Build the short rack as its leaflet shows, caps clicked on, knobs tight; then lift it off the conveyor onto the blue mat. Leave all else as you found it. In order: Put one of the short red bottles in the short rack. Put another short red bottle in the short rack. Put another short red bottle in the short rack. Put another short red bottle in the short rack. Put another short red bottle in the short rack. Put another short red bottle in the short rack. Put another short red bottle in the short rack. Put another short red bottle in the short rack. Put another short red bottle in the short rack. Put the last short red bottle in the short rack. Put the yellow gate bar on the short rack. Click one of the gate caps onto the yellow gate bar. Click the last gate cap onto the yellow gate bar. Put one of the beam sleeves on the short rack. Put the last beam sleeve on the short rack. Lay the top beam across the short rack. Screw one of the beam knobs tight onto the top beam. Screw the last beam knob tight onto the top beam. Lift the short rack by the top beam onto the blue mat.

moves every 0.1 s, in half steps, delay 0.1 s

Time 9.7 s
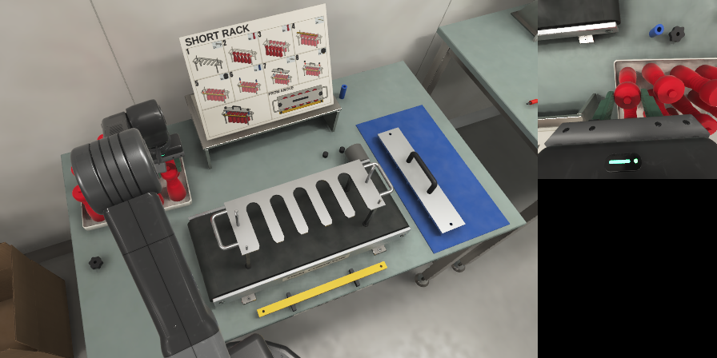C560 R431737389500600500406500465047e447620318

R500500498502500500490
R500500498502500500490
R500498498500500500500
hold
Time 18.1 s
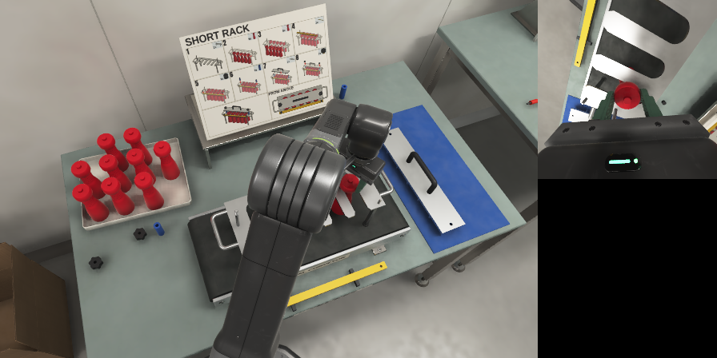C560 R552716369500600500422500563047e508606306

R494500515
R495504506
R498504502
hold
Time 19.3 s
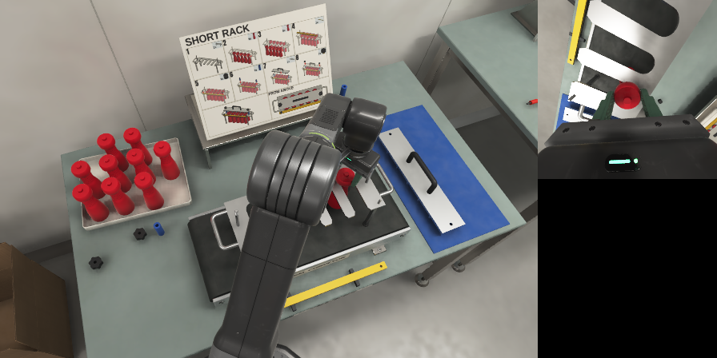C560 R550717374500600500422500563047e508608309

hold
hold
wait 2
R498486498
R498472498
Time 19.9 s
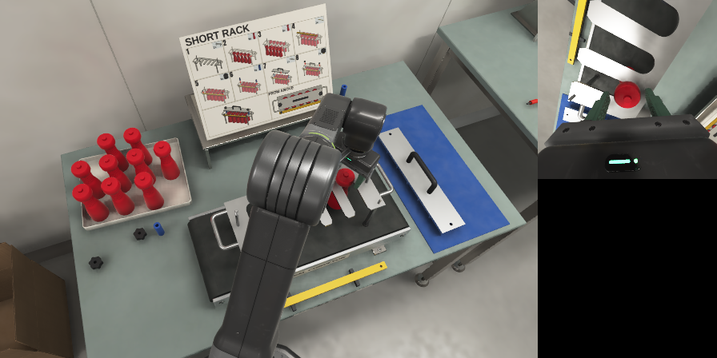C560 R550717374500600500422500563064e508608309

R498454498
R498438500
R488420503
R472412503
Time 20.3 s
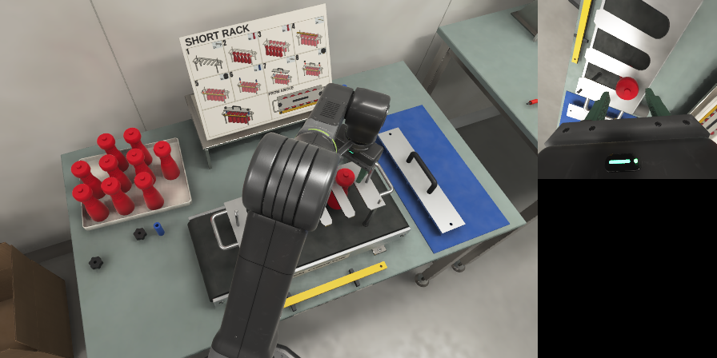C560 R550708374500600500422500563064e506604305

R451426503500494500500
R435448503500488500500
R419472501500480500500
R409488502500474500500
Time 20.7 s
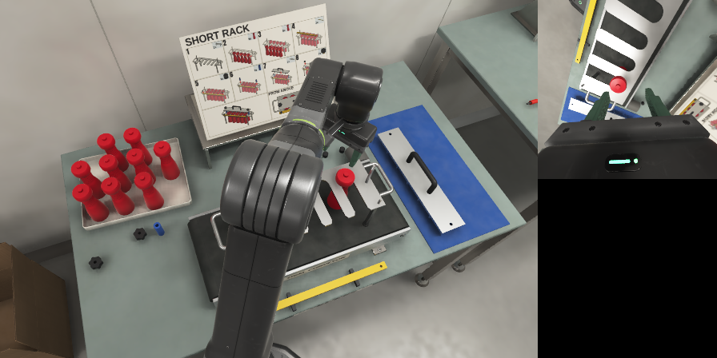C560 R541693375500600500420500559064e500599299

R401496501500474500500
R399500503500476500500
R395502505500476502500
R395502507500476502500
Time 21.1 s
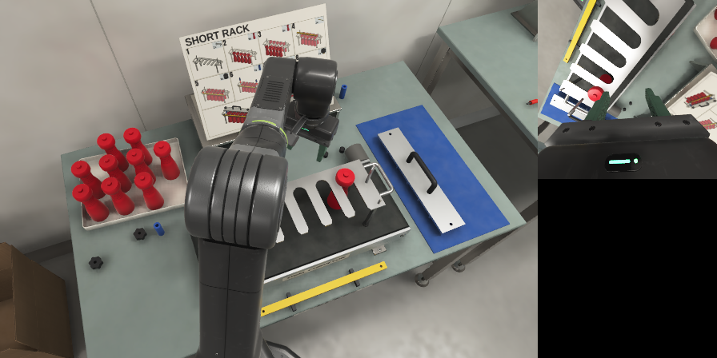C560 R520691376501600500410501543064e490595296

R397504507500478500500
R399504503500478500500
R395504501500476502500
R394502499500476502500
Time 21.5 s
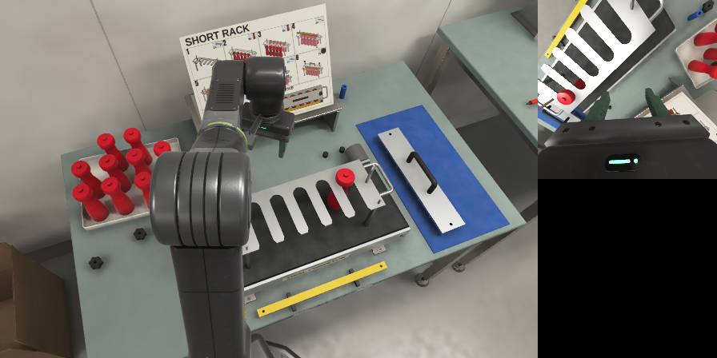C560 R497692377501600500404501527064e481595294

R393502501500478500500
R395504503502478500500
R393504501502476502500
R392504498500476502500
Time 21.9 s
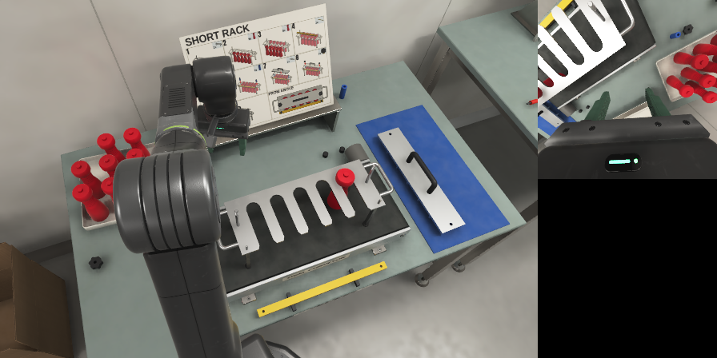C560 R474693378501600500400501509064e473595294

R395506501500478500500
R399508505500478500500
R399508505500476502500
R399510503500474502500
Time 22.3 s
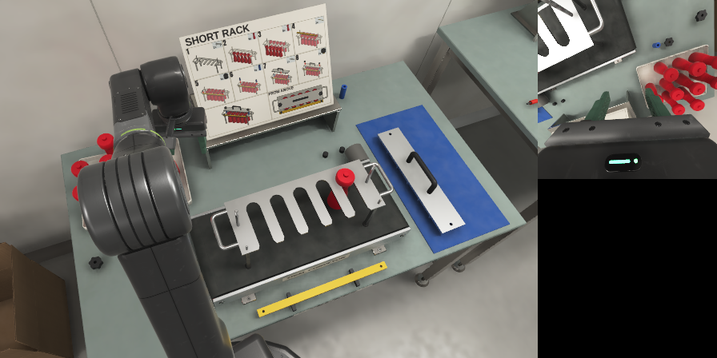C560 R450695378501600500400501491064e463597295

R407512504500472502500
R419520505500470500500
R427534506500476500500
R429550504502486502500
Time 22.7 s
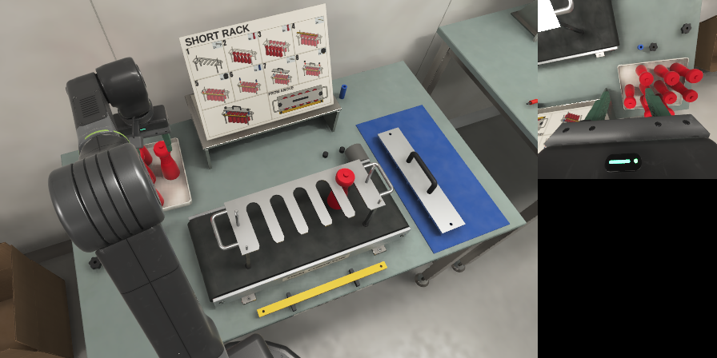C560 R430698379501600500404501471064e453602299

R439568502
R454580499
R474584499
R488578497
